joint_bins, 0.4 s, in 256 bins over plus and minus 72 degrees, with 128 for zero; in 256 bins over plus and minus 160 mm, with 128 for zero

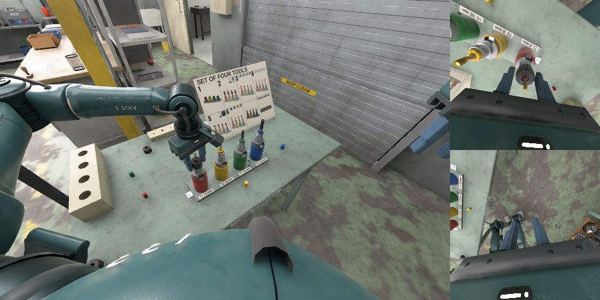R joints 112 67 -88 109 -74 108 -129, 393 -323 1104, 0 -1 -100, -12 -99 1, 31. L joints 92 47 -96 116 -91 85 128, 400 171 931, 0 0 -100, -85 52 0, 42. Torso joints 386. Base. Head 12 46. Camera 108 17 1315, 68 14 -72, 21 -98 0

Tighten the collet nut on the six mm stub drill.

127 129 127 129 127 126 128 71 127 128 127 128 126 127 151 98 133 128 128 128 128 128
